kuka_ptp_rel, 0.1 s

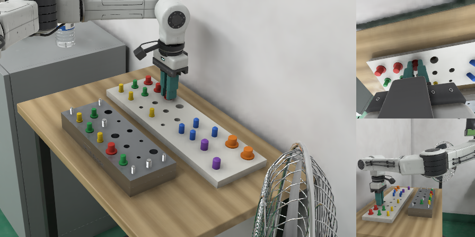R joints -53 79 89 72 -79 -88 -19, 882 131 838, 0 0 -100, 0 -100 0, 15. Torso joints 354. Base. Camera 120 -882 1560, 52 66 -54, 80 -59 5

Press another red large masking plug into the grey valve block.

PTP_REL {A1 -0.14, A2 0.57, A3 -0.53, A4 0.62, A5 -0.37, A6 -0.78, A7 -0.36}
GRIP(0.0)
